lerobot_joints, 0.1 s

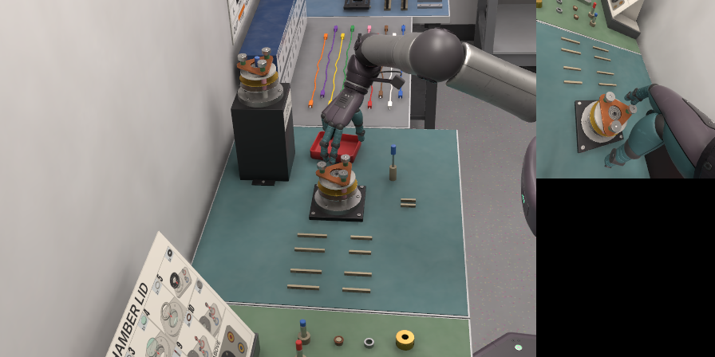R joints -17 59 -64 92 90 87 -126, 554 -87 150, 0 0 -100, 54 84 0, 96, tips 15 -9 124, 24 104 125, 6 105 126, -10 40 66, -21 39 59. Torso joints 753. Base. Camera 308 1378 1180, 23 -77 -60, -97 -23 -8
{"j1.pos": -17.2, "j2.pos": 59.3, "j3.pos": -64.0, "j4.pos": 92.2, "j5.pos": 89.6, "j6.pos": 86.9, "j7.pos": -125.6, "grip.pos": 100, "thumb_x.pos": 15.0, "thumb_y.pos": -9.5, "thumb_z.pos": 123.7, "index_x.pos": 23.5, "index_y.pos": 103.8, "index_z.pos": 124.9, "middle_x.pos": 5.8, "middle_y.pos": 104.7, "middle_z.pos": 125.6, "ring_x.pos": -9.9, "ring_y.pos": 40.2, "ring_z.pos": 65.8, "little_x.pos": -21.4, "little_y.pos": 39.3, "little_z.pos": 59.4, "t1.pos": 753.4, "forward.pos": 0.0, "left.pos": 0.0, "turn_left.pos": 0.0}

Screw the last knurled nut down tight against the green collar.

{"j1.pos": -17.1, "j2.pos": 59.5, "j3.pos": -63.8, "j4.pos": 92.2, "j5.pos": 89.7, "j6.pos": 86.8, "j7.pos": -125.7, "grip.pos": 79, "thumb_x.pos": 15.0, "thumb_y.pos": 4.5, "thumb_z.pos": 124.7, "index_x.pos": 23.5, "index_y.pos": 90.8, "index_z.pos": 125.9, "middle_x.pos": 5.8, "middle_y.pos": 94.4, "middle_z.pos": 124.8, "ring_x.pos": -9.9, "ring_y.pos": 40.5, "ring_z.pos": 65.1, "little_x.pos": -21.2, "little_y.pos": 39.3, "little_z.pos": 59.5, "t1.pos": 753.4, "forward.pos": 0.0, "left.pos": 0.0, "turn_left.pos": 0.0}
